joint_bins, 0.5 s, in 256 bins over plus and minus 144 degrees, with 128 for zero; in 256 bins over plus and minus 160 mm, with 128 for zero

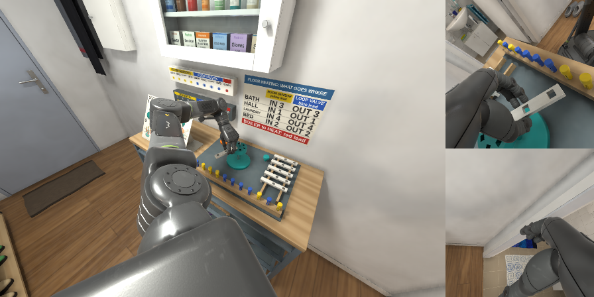R joints 126 23 -75 55 -99 101 -149, 540 -176 609, -1 0 -100, 100 0 -1, 96, tips 15 -12 123, 21 106 124, 4 106 125, -13 107 122, -28 104 102. L joints 65 87 -82 61 134 -90 -115, 295 590 131, 1 -4 -100, -13 99 -4, 21, tips 15 -29 124, 25 -65 125, 6 -65 125, -10 -43 56, -22 -42 51. Torso joints 396. Base. Head 65 40. Camera 27 80 637, 32 69 -65, 90 -43 0

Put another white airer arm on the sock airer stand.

128 128 128 128 128 128 128 255 128 128 128 128 128 128 128 128 128 128 128 128 128 128 128 128 128 128 128 128 127 128 82 128 130 128 127 126 128 128 127 128 128 129 134 128 129 134 128 128 128 128 128 128
